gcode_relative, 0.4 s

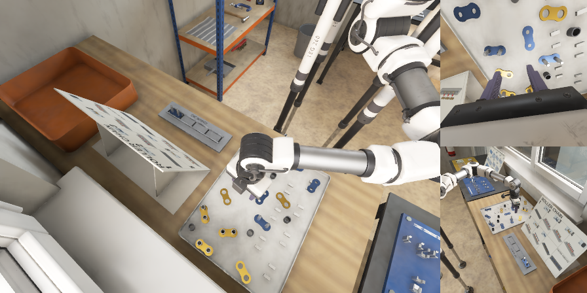R 720 -82 885, 0 0 -100, 13 99 0, 54. Base. Camera 928 -23 1473, -42 -30 -86, -58 81 0

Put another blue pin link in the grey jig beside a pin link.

G91 G1 X25.2 Y81.2 Z-7.2 A0.2 B-0.3 C-1.4 S53.6
